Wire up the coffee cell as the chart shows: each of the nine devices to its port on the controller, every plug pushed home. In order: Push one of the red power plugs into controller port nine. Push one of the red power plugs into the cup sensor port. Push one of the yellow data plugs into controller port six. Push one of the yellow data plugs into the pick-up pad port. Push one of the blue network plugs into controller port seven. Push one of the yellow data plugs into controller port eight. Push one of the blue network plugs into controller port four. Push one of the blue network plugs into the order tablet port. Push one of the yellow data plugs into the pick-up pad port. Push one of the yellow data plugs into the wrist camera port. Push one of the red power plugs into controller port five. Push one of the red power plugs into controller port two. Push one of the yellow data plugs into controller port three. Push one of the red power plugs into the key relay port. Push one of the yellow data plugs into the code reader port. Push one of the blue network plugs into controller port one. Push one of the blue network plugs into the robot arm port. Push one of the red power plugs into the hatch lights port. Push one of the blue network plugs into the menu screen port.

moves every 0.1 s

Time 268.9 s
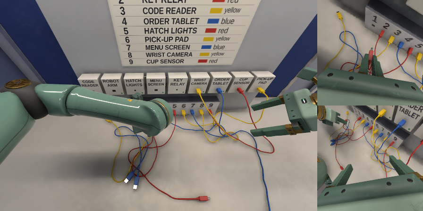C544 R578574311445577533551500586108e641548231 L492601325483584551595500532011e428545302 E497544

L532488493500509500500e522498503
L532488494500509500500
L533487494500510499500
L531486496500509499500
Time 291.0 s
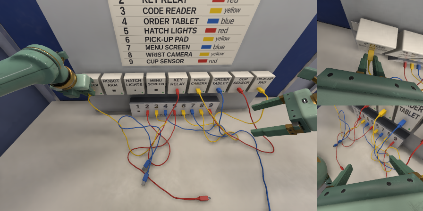C544 R578574311445577533551500586108e641548231 L431579350501583555600498501016e379544271 E497544

L500500500
L500500499
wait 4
L500500498
hold
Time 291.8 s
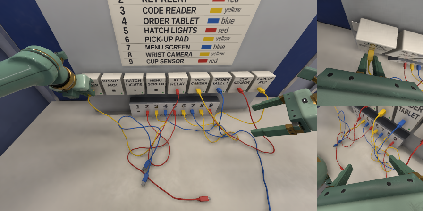C544 R578574311445577533551500586108e641548230 L431579349500583556600498502016e378544270 E497544

hold
hold
L500500498499500500515
hold
hold
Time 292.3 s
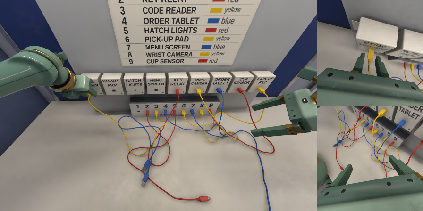C544 R578574311445577533551500586108e641548231 L432579349500583556600498502031e378544270 E497544

L500499499500500500500
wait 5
L500499501
hold
hold
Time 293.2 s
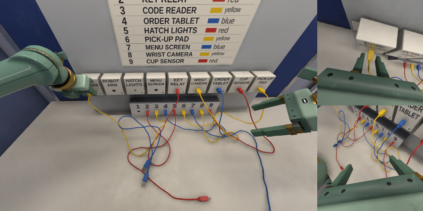C544 R578574311445577533551500586108e641548231 L431579349500583556600498502031e378544270 E497544

L500500499
hold
L500498498
L500494496
L500490493
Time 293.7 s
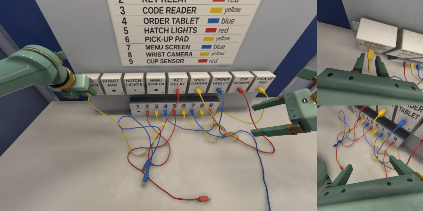C544 R578574311445577533551500586108e641548231 L432578348500583556600498502031e378543270 E497544

L500486490
L501485488500502500500
L503486486500505500500
L505490485499509500500
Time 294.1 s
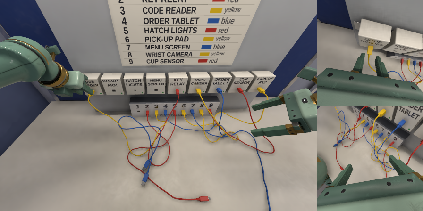C544 R578574311445577533551500586108e641548231 L432572344502583556600498498031e376541268 E497544

L507494484498512501500
L508498484498515501500
L510501483498517500503
L510503482498518500500
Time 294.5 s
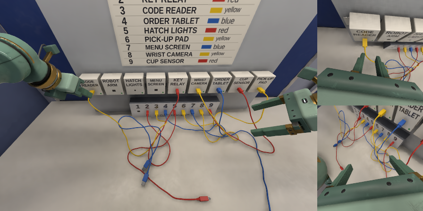C544 R578574311445577533551500586108e641548231 L436571337513584552597499477031e374541263 E497544

L510502483499518501500
L510502482499518501500
L510502482498518501503
L510502482498518501503
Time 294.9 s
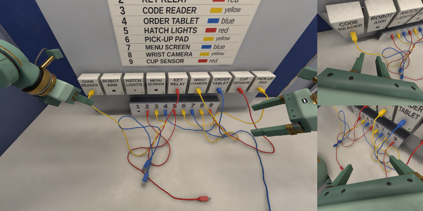C544 R578574311445577533551500586108e641548231 L440572329525585546588500452034e372542260 E497544

L510503483498518501495
L510502482499518501500
L509502482499518501500
L509502482498518501500
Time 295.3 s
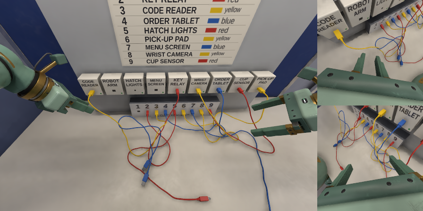C544 R578574311445577533551500586108e641548231 L444573322534587536572500430029e371542257 E497544

L509503482498518501500
L510503483499518502500
L511503485500518502500
L511503487499518501500
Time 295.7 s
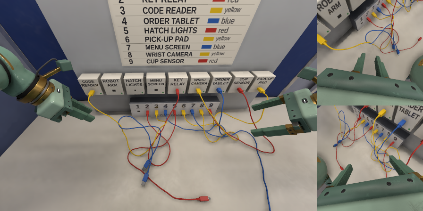C544 R578574311445577533551500586108e641548231 L448574315540588525551501414029e371543258 E497544

L511504488499518501500
L512504489499518502500
L513504489499518502500
L513505489499518501500
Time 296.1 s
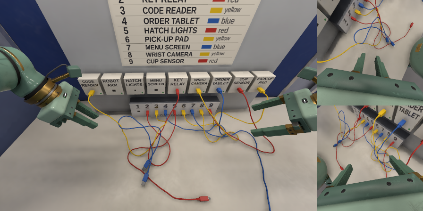C544 R578574311445577533551500586108e641548231 L453576310543589512526500403029e373544262 E497544

L512505490500518501500
L511505490500518501500e507500512
L511504490500517501500
L507502494500511501500
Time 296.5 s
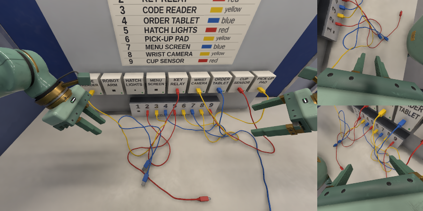C544 R578574311445577533551500586108e641548231 L458578305544590500500500400029e376545267 E497544

hold
hold
hold
L505501495500507500500
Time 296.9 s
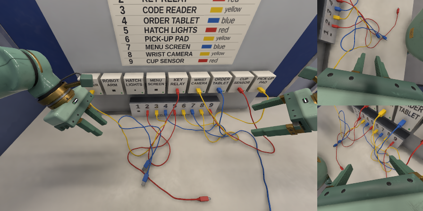C544 R578574311445577533551500586108e641548231 L459578305543590499496500400029e376545267 E497544

L510503491500514501500
L511504490500517502500
L511504490500518502500
L511504490500518501500
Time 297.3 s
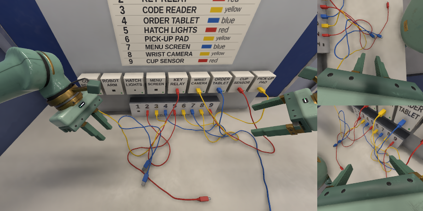C544 R578574311445577533551500586108e641548231 L463580301540591489473500404029e380546273 E497544

L511504490500518501500
L511504490501518501500
L511504490501518501500
L511504491501518501500
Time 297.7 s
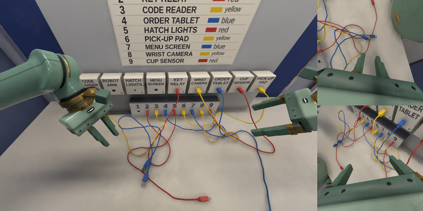C544 R578574311445577533551500586108e641548231 L468582297534592480448500415029e385547279 E497544

L511504491501518501500
L510505491501518501500
L510505491501518502500
L510504491501518501500
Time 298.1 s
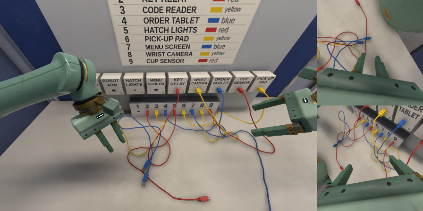C544 R578574311445577533551500586108e641548231 L472584293525593473427500432029e392548285 E497544

L511504491501518501500
L511505491501518501500
L511505492501518501500
L510507493502518500500
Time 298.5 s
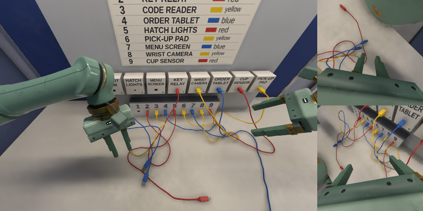C544 R578574311445577533551500586108e641548231 L477586290516593468411500454029e400549290 E497544

L510509494502518500500
L511513495501518500500
L512516497501518500500
L512517498502518500500
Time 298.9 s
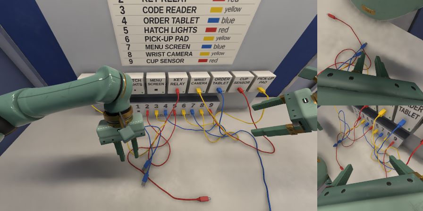C544 R578574311445577533551500586108e641548231 L482592288507594467402500480029e408553295 E497544

L512517498502518500500e522516505
L512518498502518500500
L512518498501518500500
L512518499501518500500
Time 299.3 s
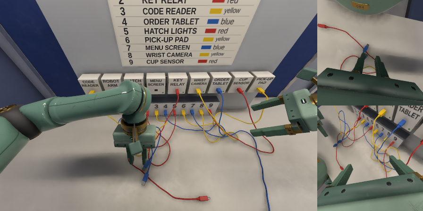C544 R578574311445577533551500586108e641548231 L487600288498595468400500507029e417560297 E497544

L512517499502518500500
L510516498502516499500
L509513498501513499500
L506509499501509500500
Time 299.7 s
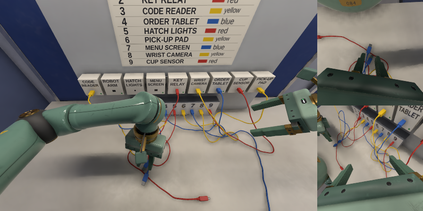C544 R578574311445577533551500586108e641548231 L492607287491595471405500530029e425565298 E497544

L504506500501506500500
hold
hold
hold
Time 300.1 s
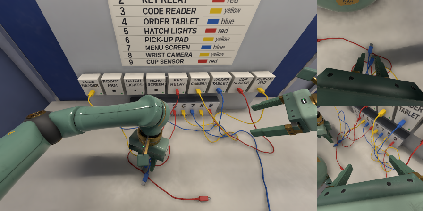C544 R578574311445577533551500586108e641548231 L493609287490595472407500535029e427566298 E497544

hold
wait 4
L500502499
L499505498500500500503
L499509496
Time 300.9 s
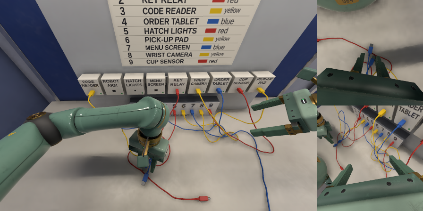C544 R578574311445577533551500586108e641548231 L492610287490595472406500535032e427567297 E497544

L498512495500500500495
L498516494e498518492
L498518495
L498518495
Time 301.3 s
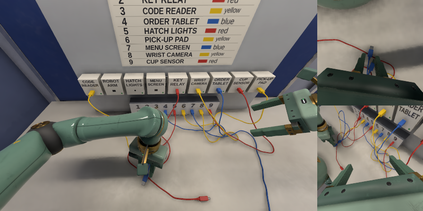C544 R578574311445577533551500586108e641548231 L492617285490595472406500535027e426574294 E497544

L498516495501500500500
L499512495
L499508497
L499506498
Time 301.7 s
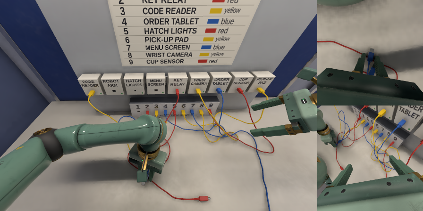C544 R578574311445577533551500586108e641548231 L491622283490596472406500535027e425578292 E497544

L499504499
hold
hold
hold
L500499500500500500473
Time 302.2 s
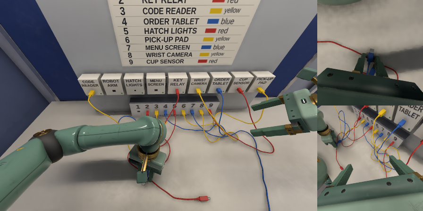C544 R578574311445577533551500586108e641548231 L491623283490596472406500535027e425579291 E497544

hold
hold
L500500499
hold
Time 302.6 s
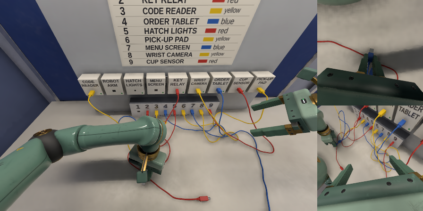C544 R578574311445577533551500586108e641548231 L491623283490596472406500535014e425579291 E497544

hold
hold
hold
L500497500500499500500
L500494500500498500500
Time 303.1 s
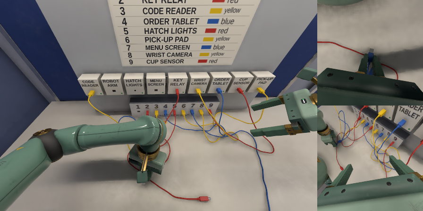C544 R578574311445577533551500586108e641548231 L491622283490596472406500534014e425579292 E497544

L500488500500496500500
L500483500500494500500
L499481499500492500500
L497480499499490500500
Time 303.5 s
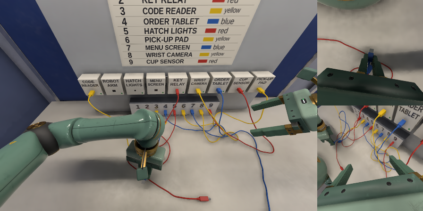C544 R578574311445577533551500586108e641548231 L491616283493596472403500525014e424574294 E497544

L496483500498487500500
L494486500497485500500e488493500
L493489500497483500500
L493490499497482500500
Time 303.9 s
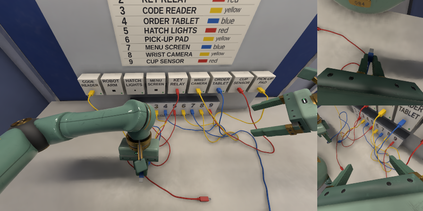C544 R578574311445577533551500586108e641548230 L488609283500594467400501502014e418570294 E497544

L493490499497482500500
L492490500497482500500
L492491501498482500500
L492491501498482500500
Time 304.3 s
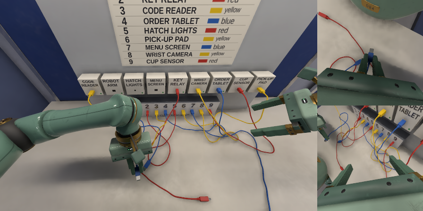C544 R578574311445577533551500586108e641548231 L485606283510593465403500475014e411567292 E497544

L492491500497482499500
L492491500497482499500e481500489
L493491500497482499500
L493491500498482499500
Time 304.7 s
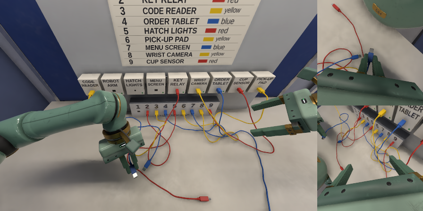C544 R578574311445577533551500586108e641548231 L482602283520592466414500450014e403566288 E497544

L493491501498482498500
L493492501498482498500
L493493502498482499500
L493494503498482499500
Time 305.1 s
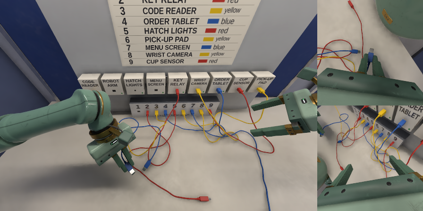C544 R578574311445577533551500586108e641548231 L479599284531590470431500428014e395564283 E497544

L493494504499482498500
L493495504499482498500
L494495504499482499500
L494496504499483499500
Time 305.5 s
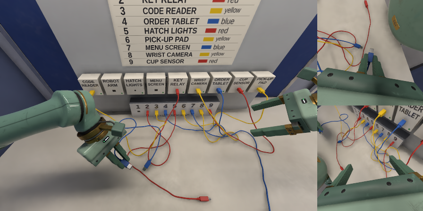C544 R578574311445577533551500586108e641548231 L476597286540589479452500412014e388563277 E497544

L496497503499490499500
hold
L500500500500500500500
hold
L500499499500499500500
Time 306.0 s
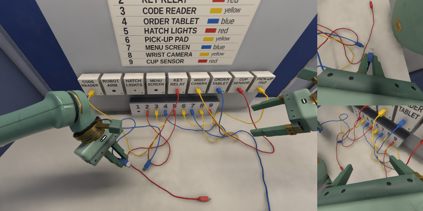C544 R578574311445577533551500586108e641548231 L475596287542589481458500409014e385562275 E497544

L497498501500492500500
L495497503500486500500
L493496504500483499500
L493495504500482498500
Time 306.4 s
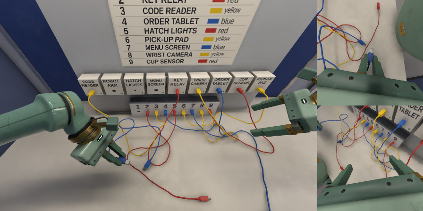C544 R578574311445577533551500586108e641548231 L474595288545588488474500404014e382561271 E497544

L493495505500481498500
L493495505500482499500
L492495505500482499500
L493495505500481498500
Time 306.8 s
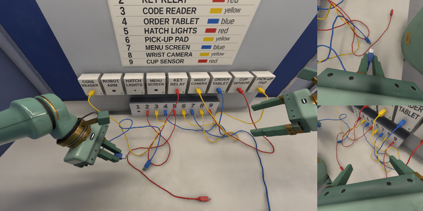C544 R578574311445577533551500586108e641548231 L470593290548587501501500400014e377559265 E497544

L495496507500482498500
L497497510501482499500
L500498512500482500500
L502498513500483500500
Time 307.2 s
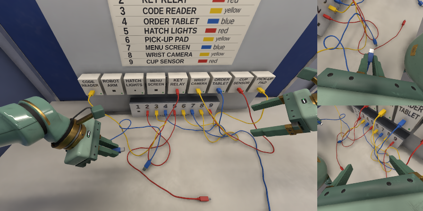C544 R578574311445577533551500586108e641548231 L469592294548587514528500404014e376558263 E497544

L502498509500489500500
hold
hold
hold
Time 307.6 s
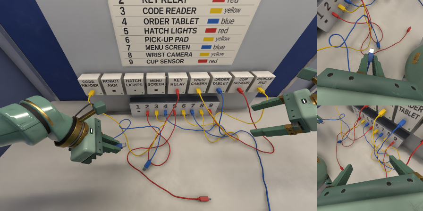C544 R578574311445577533551500586108e641548231 L470591296546587519537500407014e377557265 E497544

L501500503500498500500
L503500507500496500500
L506500512500493500500
L509501517501489500500
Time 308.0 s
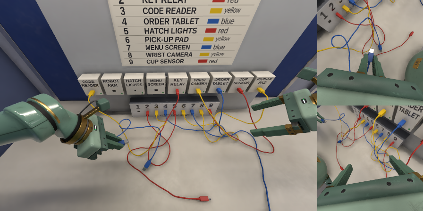C544 R578574311445577533551500586108e641548231 L472592300545587522545500411014e379558267 E497544

L511501521501486500500
L511500523501484500500e518507520
L509500522500482500500
L506501520500481500500
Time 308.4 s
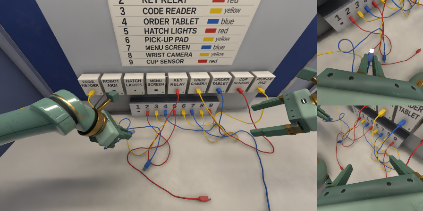C544 R578574311445577533551500586108e641548231 L476592310538587533565500424014e386560276 E497544

L504501517501482500500
L503501515501482500500
L503501514500482500500
L503501515500481500500
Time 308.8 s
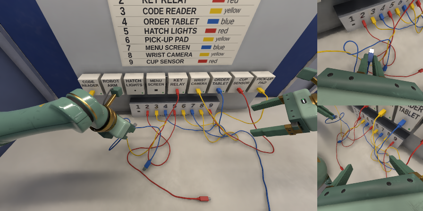C544 R578574311445577533551500586108e641548231 L477593317528587542583500445014e391560282 E497544

L503501515501481500500
L503501515501482500500
L502501515500482500500
L501503516500483500500
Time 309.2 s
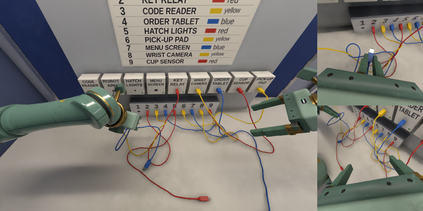C544 R578574311445577533551500586108e641548231 L479594324515586548595500469014e398558288 E497544

L501505518500485500500
L500507520500487500500
L499508522500488500500
L499509522501489500500
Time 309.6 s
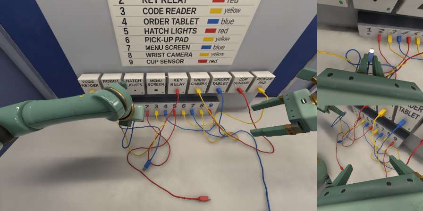C544 R578574311445577533551500586108e641548231 L479597333505587550599500488014e404558292 E497544

L499509522501490500500
L499510521500491500500
L499511518500493500500
L500512514501495500500
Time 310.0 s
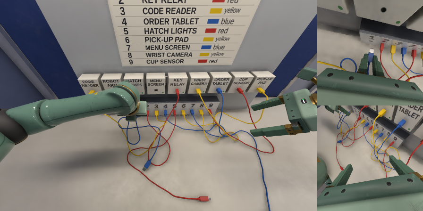C544 R578574311445577533551500586108e641548231 L478602341499586550600501501014e409560294 E497544

L499514511
L499515509500499500500
L499516507
L498515507
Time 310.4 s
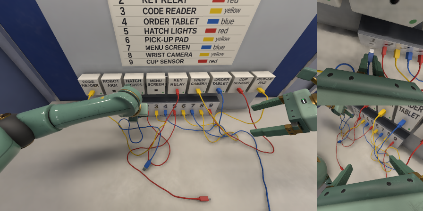C544 R578574311445577533551500586108e641548231 L478609345498587550600501503014e411564293 E497544

L498512507
L499509506
L500505505
L500502503
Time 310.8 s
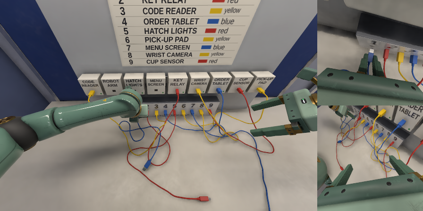C544 R578574311445577533551500586108e641548231 L478613348498586550600501502014e412566293 E497544

hold
L500500500
hold
hold
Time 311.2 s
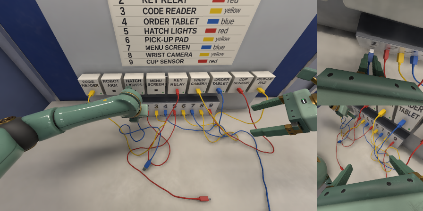C544 R578574311445577533551500586108e641548231 L478613348498586550600501502014e412566293 E497544

hold
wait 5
L499500501
L499500502
L499499503
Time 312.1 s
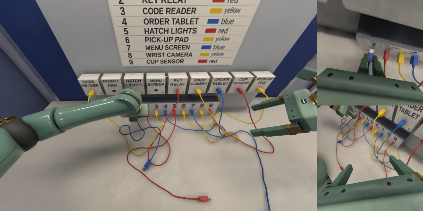C544 R578574311445577533551500586108e641548231 L477613349498586550600501502014e412566293 E497544

L500499503
L500499503
L500500503
hold
